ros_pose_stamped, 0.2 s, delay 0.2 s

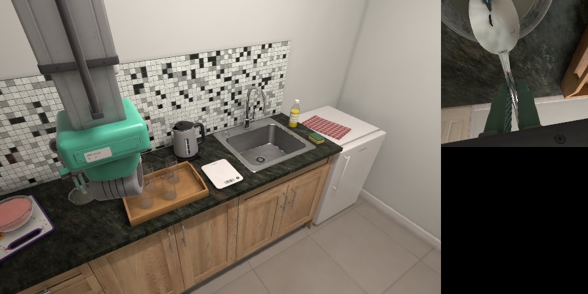R 456 163 1043, -48 -8 -88, 17 -99 0, 9. Base. Camera -575 -1 1837, 72 -40 -57, -49 -87 -1
pose: {position: {x: 0.4564, y: 0.1626, z: 1.0427}, orientation: {x: 0.965, y: 0.084, z: -0.249, w: 0.019}}
gripper: {position: 0.0087}
base: {forward: 0.0000, left: 0.0000, turn_left: 0.000}

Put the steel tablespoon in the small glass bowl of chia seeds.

pose: {position: {x: 0.4679, y: 0.1664, z: 0.9977}, orientation: {x: 0.960, y: 0.083, z: -0.266, w: 0.021}}
gripper: {position: 0.0060}
base: {forward: 0.0001, left: -0.0003, turn_left: 0.000}
